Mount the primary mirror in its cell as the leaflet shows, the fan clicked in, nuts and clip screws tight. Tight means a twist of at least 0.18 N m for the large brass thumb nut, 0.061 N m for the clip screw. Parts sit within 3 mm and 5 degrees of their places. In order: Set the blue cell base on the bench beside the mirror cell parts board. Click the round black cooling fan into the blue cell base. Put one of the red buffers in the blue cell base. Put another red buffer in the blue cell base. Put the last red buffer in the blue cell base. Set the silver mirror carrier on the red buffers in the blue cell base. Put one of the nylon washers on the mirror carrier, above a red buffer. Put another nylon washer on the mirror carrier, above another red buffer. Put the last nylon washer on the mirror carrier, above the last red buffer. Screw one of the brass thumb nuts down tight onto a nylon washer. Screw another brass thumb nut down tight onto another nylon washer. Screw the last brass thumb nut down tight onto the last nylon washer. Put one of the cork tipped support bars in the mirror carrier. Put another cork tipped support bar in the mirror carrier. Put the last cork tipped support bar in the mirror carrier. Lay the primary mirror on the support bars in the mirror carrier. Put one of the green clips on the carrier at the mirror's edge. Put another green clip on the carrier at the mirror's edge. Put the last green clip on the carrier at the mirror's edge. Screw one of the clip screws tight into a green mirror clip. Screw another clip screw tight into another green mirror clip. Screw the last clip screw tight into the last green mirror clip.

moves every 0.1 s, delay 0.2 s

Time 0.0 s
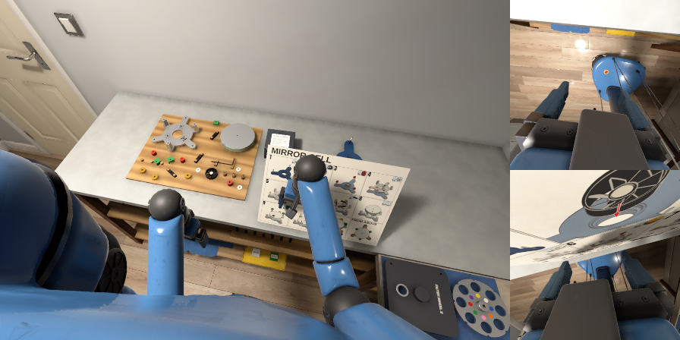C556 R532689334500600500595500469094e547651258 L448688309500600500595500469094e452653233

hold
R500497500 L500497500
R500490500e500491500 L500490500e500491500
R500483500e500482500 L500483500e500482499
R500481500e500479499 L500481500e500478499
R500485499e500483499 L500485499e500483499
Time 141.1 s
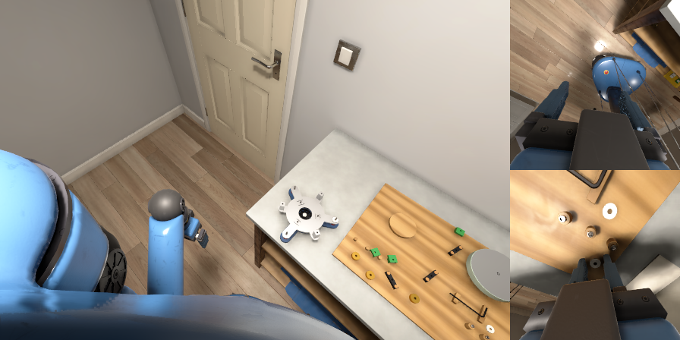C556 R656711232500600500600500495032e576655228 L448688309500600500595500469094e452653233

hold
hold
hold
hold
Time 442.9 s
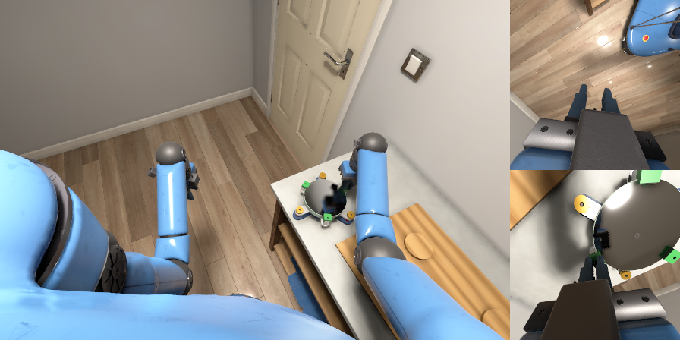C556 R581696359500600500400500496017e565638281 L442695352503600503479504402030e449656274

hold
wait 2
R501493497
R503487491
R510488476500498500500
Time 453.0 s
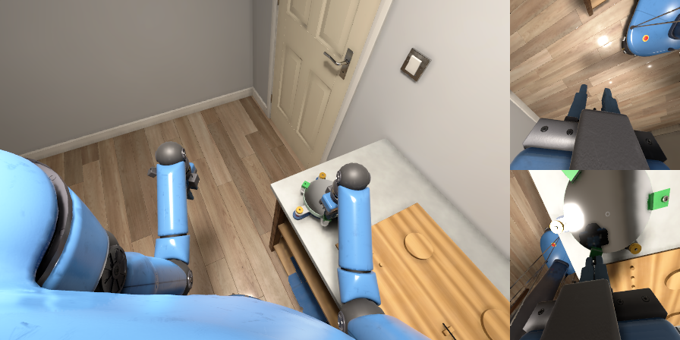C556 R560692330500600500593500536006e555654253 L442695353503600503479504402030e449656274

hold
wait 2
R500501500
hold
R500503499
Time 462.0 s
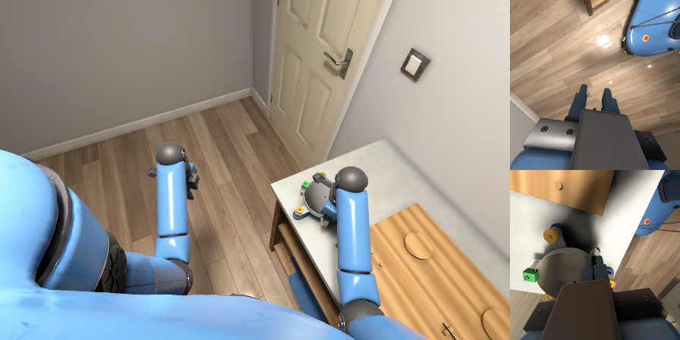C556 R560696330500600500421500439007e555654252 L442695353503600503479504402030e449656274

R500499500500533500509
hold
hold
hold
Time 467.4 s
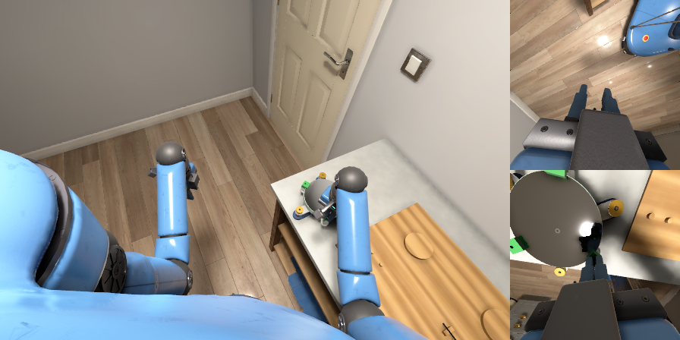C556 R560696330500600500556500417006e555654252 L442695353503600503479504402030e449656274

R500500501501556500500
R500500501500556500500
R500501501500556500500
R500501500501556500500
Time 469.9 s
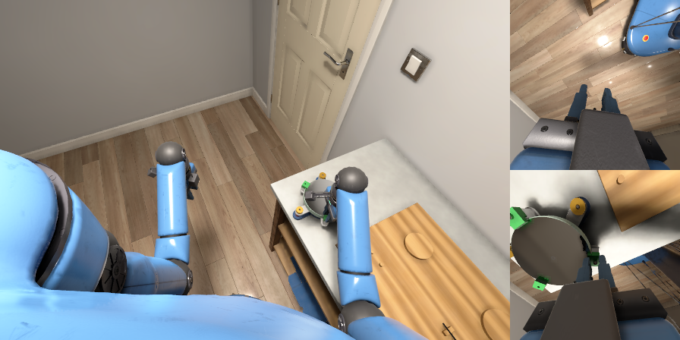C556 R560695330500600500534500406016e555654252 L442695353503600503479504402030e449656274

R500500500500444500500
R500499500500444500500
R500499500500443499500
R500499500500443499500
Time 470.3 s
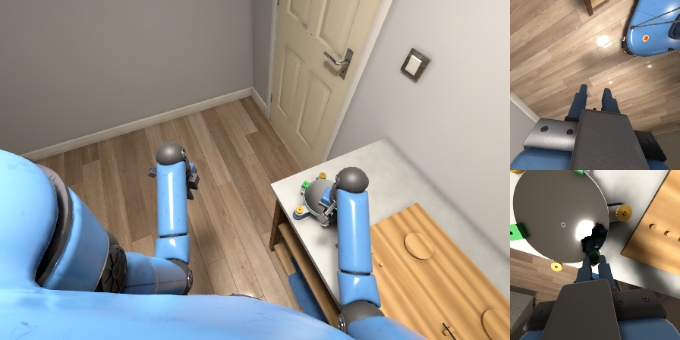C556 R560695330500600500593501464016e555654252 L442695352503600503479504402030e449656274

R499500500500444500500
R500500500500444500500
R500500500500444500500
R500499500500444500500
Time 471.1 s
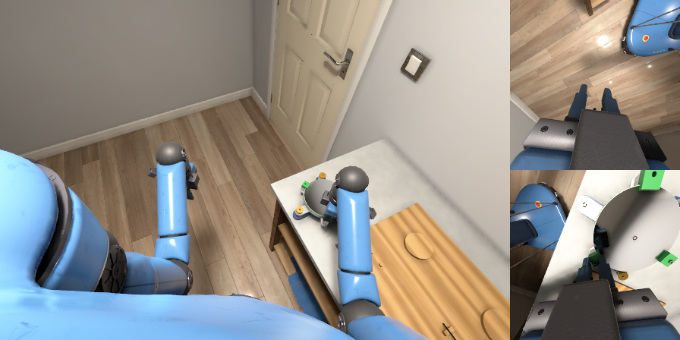C556 R560695330500600500531500595016e555654252 L442695352503600503479504402030e449656274

R500501500500448500484
R500500500500468500500
R500500500500489500500
hold
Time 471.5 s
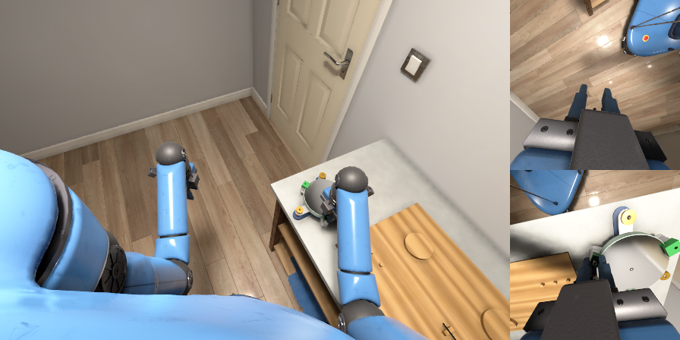C556 R560696330500600500446500584016e555654252 L442695353503600503479504402030e449656274

hold
hold
R499499500500504500500
R499500500500524500500
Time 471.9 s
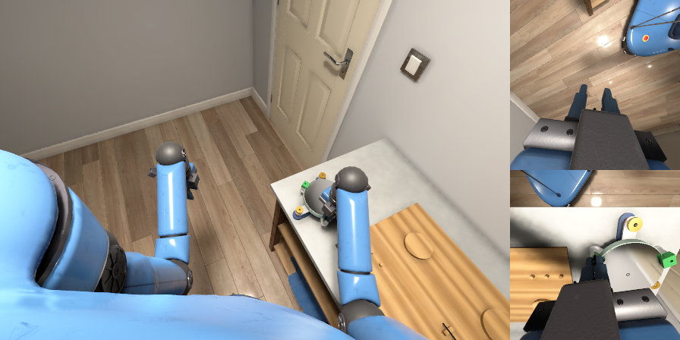C556 R560696330500600500442500582006e555654252 L442695353503600503479504402030e449656274

R499500500500545500500
R499500500500554500500
R499500500500556500500
R499500501501557500500
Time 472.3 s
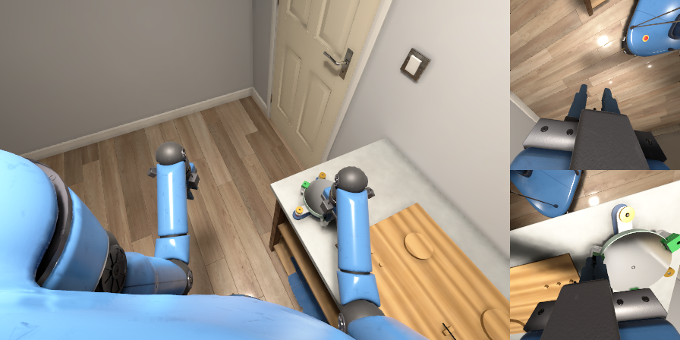C556 R560696330500600500474500597006e555654252 L442695353503600503479504402030e449656274

R499500501501557500500
R499500501500557500500
R499500501500557501500
R499500501501557501500
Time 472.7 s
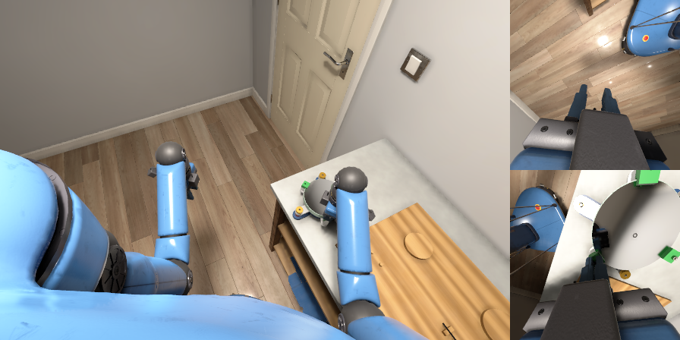C556 R560696330500600500556500583006e555654252 L442695353503600503479504402030e449656274

R499500501501557500500
R500500501500557500500
R500500501500557500500
R500500501500557500500
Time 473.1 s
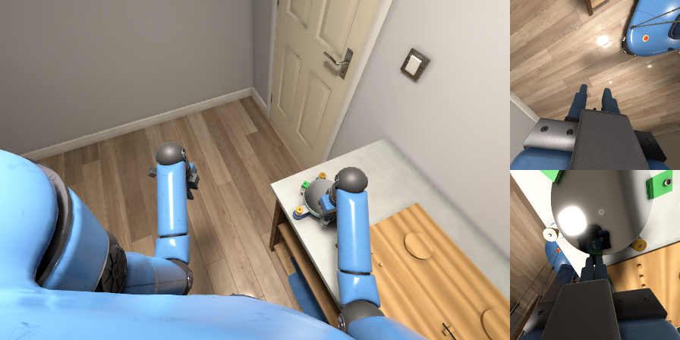C556 R560696330500600500599500511006e555654252 L442695353503600503479504402030e449656274

R500500501501557500500
R500500501501557500500
R500500501501556500500
R500500501500556500500
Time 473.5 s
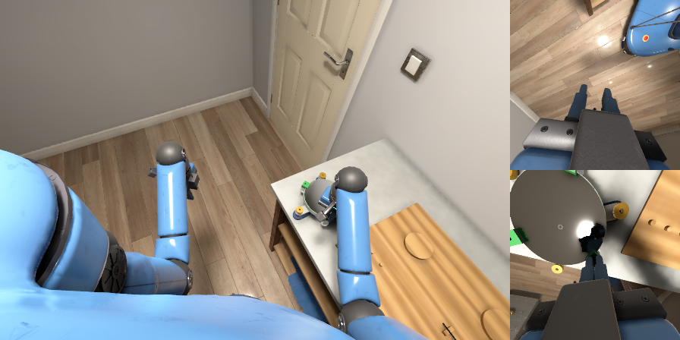C556 R560696330500600500573500431006e555654252 L442695353503600503479504402030e449656274

R500500501500557500500
R500500501501556500500
R500500501501556500500
R500500500501557500500
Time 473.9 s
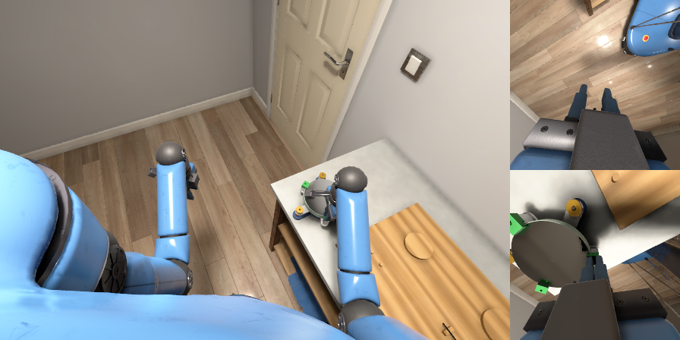C556 R560696330500600499484499401006e555654252 L442695353503600503479504402030e449656274

R500500500500556500500
R500500500500556500500
R500500500500552500514
R500500500500532500510
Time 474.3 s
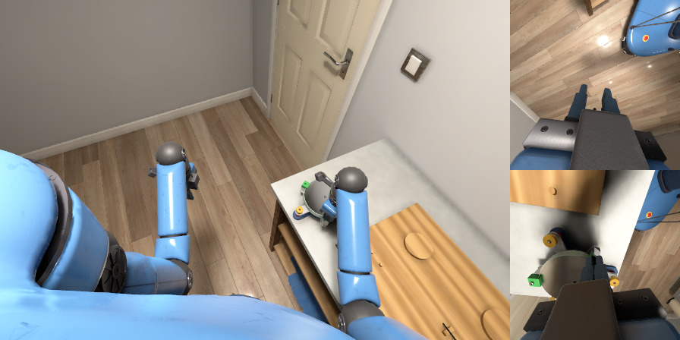C556 R560696330500600500421500439006e555654252 L442695353503600503479504402030e449656274

R500500500500511500500
hold
hold
hold
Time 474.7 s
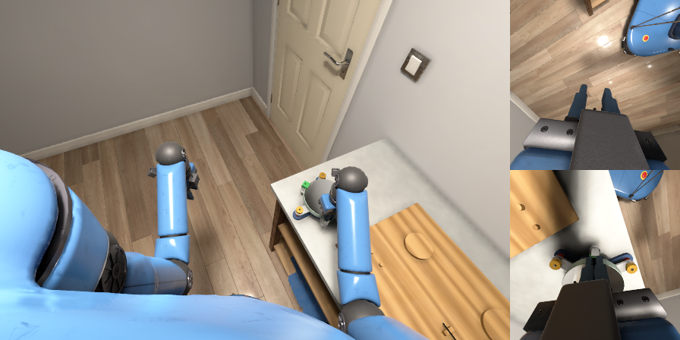C556 R560696330500600499401500485015e555654252 L442695353503600503479504402030e449656274

hold
hold
R500499500500476500500
R500498500500452500500
R500498500500445500500
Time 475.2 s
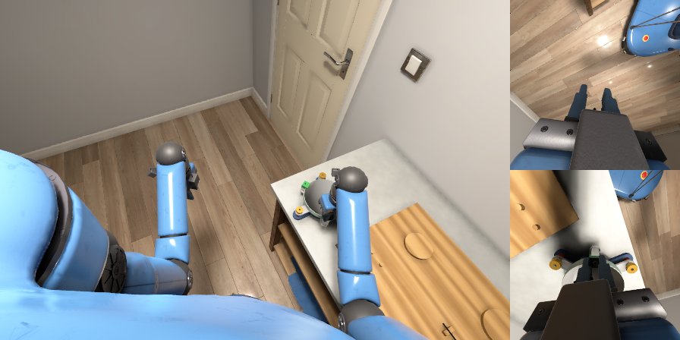C556 R560696330500600499402500480016e555654252 L442695353503600503479504402030e449656274

R500499500500444500500
R500500500500443500500
R500500500500444500500
R500500500500444500500
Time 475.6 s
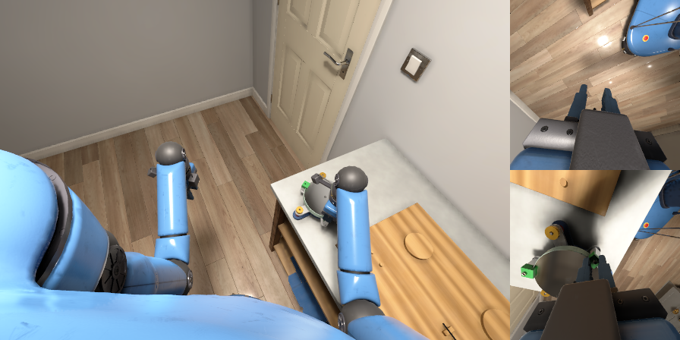C556 R560695330500600500460500408016e555654252 L442695352503600503479504402030e449656274

R500500500500444500500
R500500499500444500500
R500499500500444500500
R500499500500444500500
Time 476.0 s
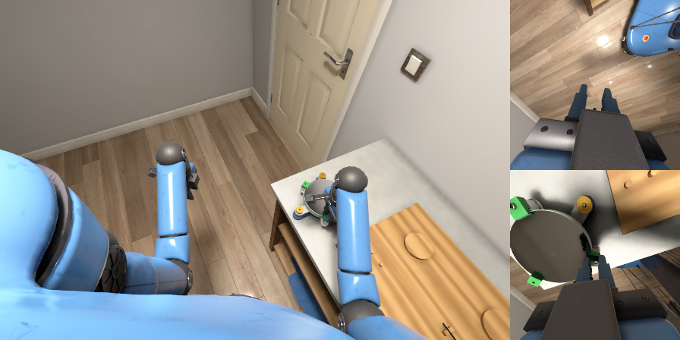C556 R560696330500600500543500410016e555654252 L442695352503600503479504402030e449656274

R500500500500444500500
R500500500500444500500
R500500500500443500500
R500500500500443500500
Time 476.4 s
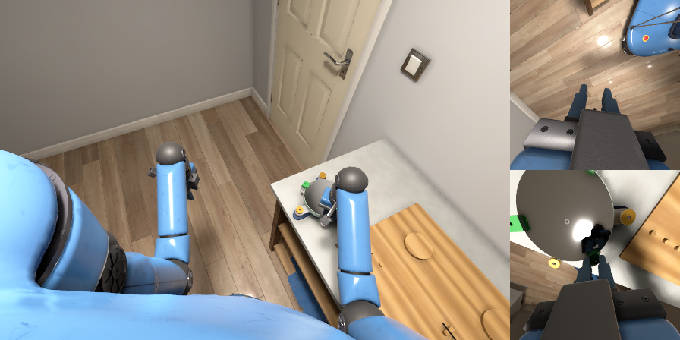C556 R560695330500600500597500474016e555654252 L442695353503600503479504402030e449656274

R500500500500444500500
R500499500500444500500
R500499500500444499500
R500500499500444499500
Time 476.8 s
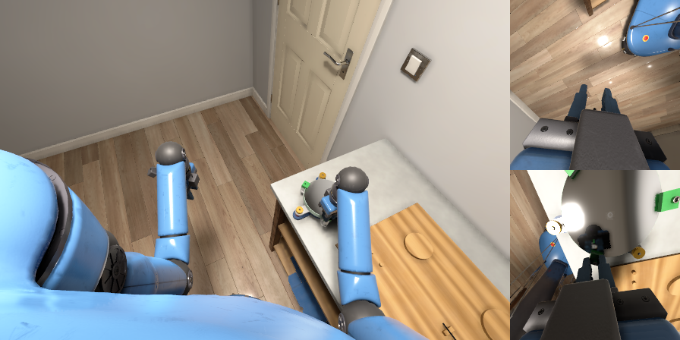C556 R560696330499600500588500548016e555654252 L442695353503600503479504402030e449656274

R499500499500443500500
R499500500500443500500
R500500500500444500500
R500501500500444500500
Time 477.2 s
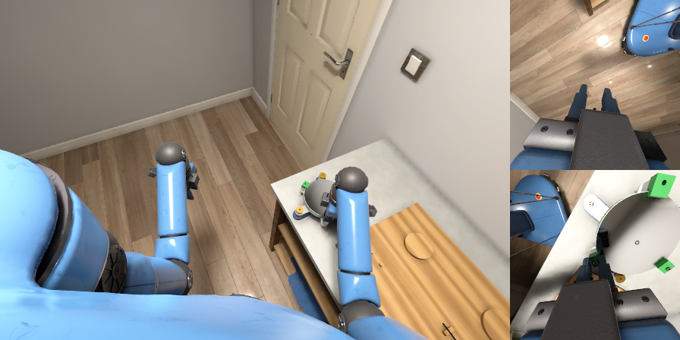C556 R560696330500600500510500600016e555654252 L442695353503600503479504402030e449656274

R500501500500448500484
R500500500500468500500
R500500500500489500500
R500500499500498500500
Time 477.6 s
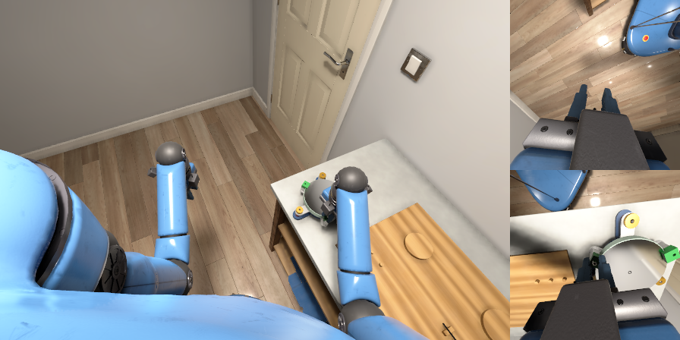C556 R560696330500600500443500583016e555654252 L442695352503600503479504402030e449656274

hold
hold
R500500500500504500500
R500500500500524500500
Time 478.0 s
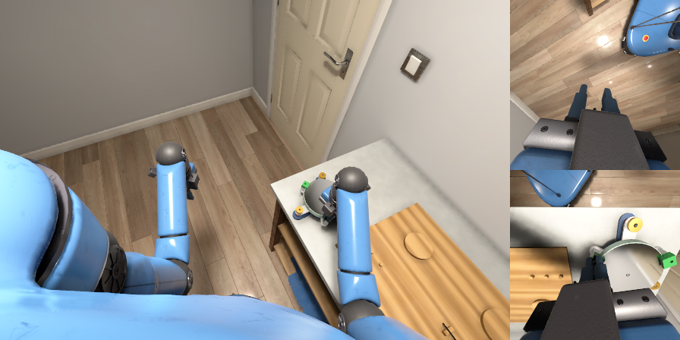C556 R560696330500600500442500581006e555654252 L442695353503600503479504402030e449656274

R500500501500546500500
R500500501500555500500
R500500501500556500500
R500500501500556500500
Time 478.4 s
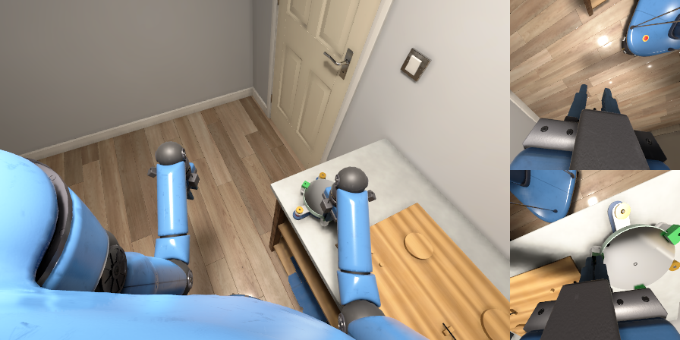C556 R560696330500600500485500599006e555654252 L442695353503600503479504402030e449656274

R500500501500556500500
R500500501500556500500
R500500500500556500500
R500500500500556500500
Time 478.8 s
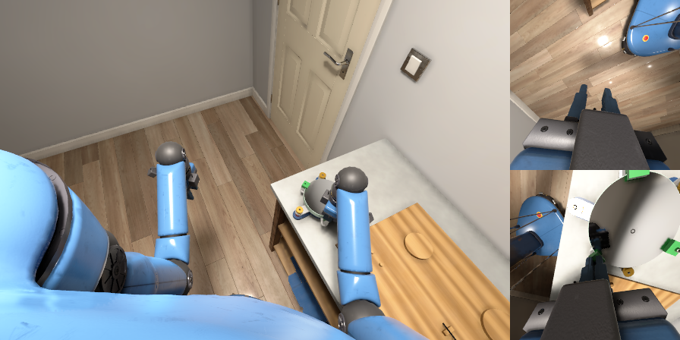C556 R560696330500600500565500576006e555654252 L442695353503600503479504402030e449656274

R500500500500556500500
R500500501500556500500
R500500501501556500500
R500500501501557500500
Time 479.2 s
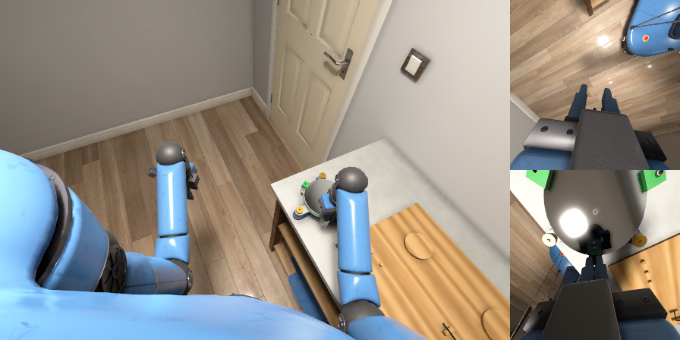C556 R560696330500600500600500500006e555654252 L442695353503600503479504402030e449656274

R500500501500557500500
R500500500500556500500
R500500500500556500500
R500500501500556500500
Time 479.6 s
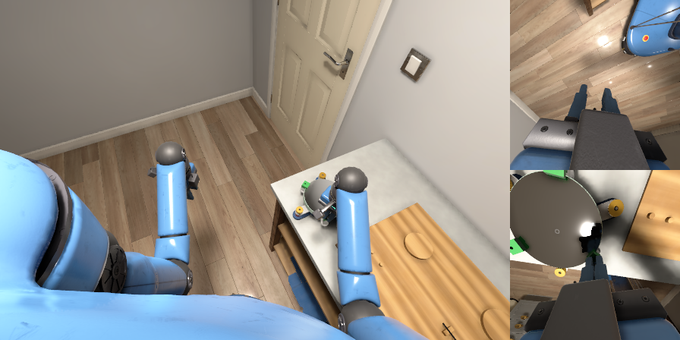C556 R560696330500600500556500417006e555654252 L442695353503600503479504402030e449656274

R500501501500556500500
R500501501501556500500
R500501501501556500500
R500501501500556500500
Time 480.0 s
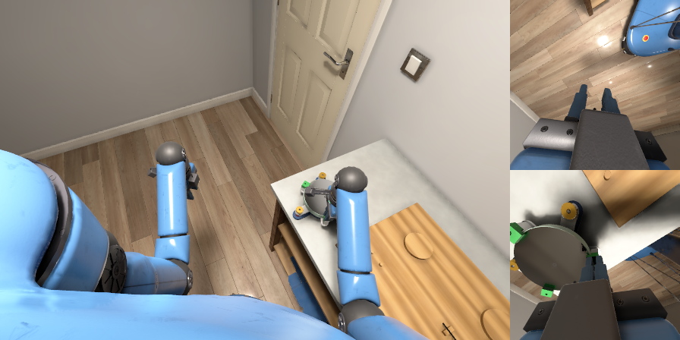C556 R560696330500600500474500404006e555654252 L442695353503600503479504402030e449656274

R500501500500556500500
R500501500500557500500
R500501501500553500515
R500501501500532500510
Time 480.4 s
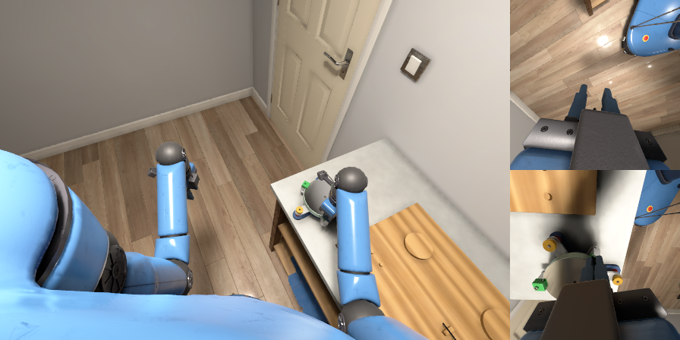C556 R560696330500600500410500457006e555654252 L442695353503600503479504402030e449656274

R500501501500511500500
R500500500
hold
hold
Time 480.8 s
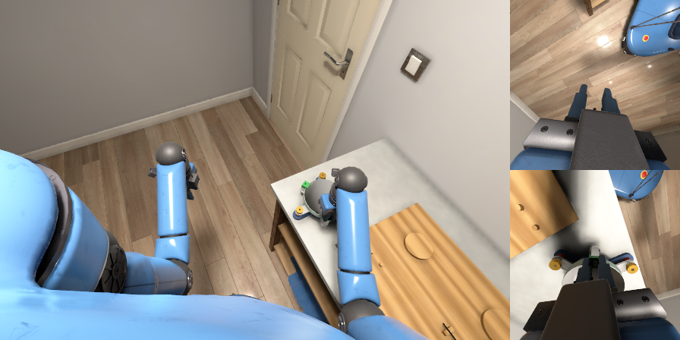C556 R560696330500600499401500485016e555654252 L442695352503600503479504402030e449656274

hold
hold
R500499500500476500500
R500499500500452500500
R500499500500444500500
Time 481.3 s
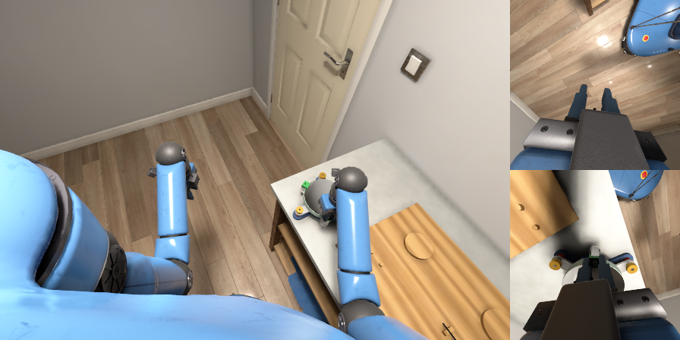C556 R560696330500600499401500485016e555654252 L442695353503600503479504402030e449656274

R500499500500444500500
R500499500500444500500
R500500500500443500500
R500500500500444500500
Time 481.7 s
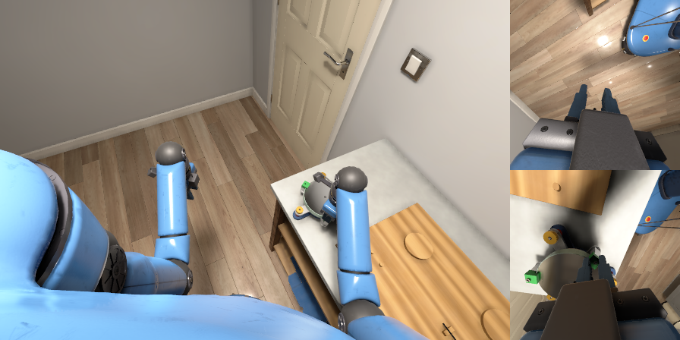C556 R560696330500600500441500419016e555654252 L442695352503600503479504402030e449656274

R500500499500444500500
R500499500500444500500
R500499500500444500500
R500500500500444500500
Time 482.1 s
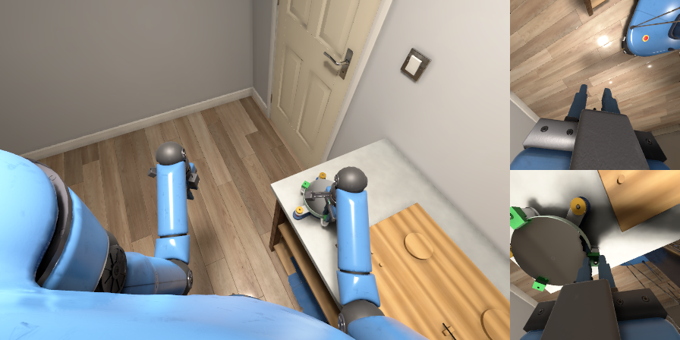C556 R560696330500600500534500406016e555654252 L442695352503600503479504402030e449656274

R500500500500443500500
R500500500500443500500
R500500500500444500500
R500500500500444500500
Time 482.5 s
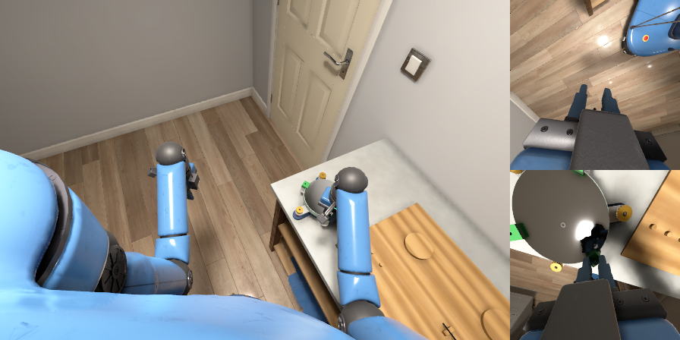C556 R560696330500600500593500464016e555654252 L442695353503600503479504402030e449656274

R500499500500444500500
R500499500500444499500
R500500500500444499500
R499500499500443500500
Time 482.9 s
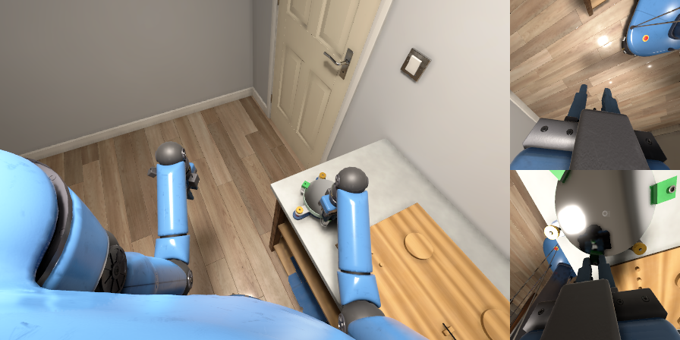C556 R560696330500600500588500548016e555654252 L442695352503600503479504402030e449656274

R500500499500444500500
R500500500500444500500
R500500500500444500500
R500501500500444500500
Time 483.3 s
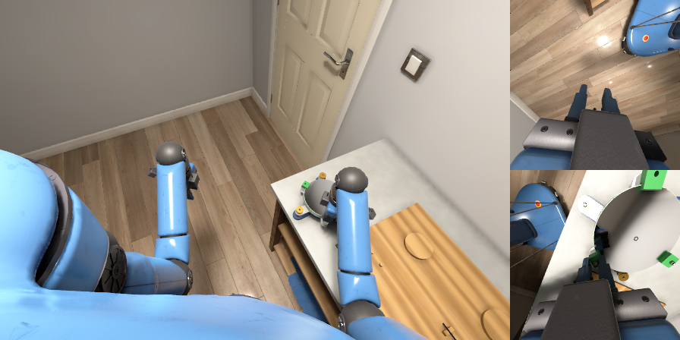C556 R560696330500600500532500595016e555654252 L442695352503600503479504402030e449656274

R500501500500448500484
R500500500500468500500
R500500499500489500500
hold
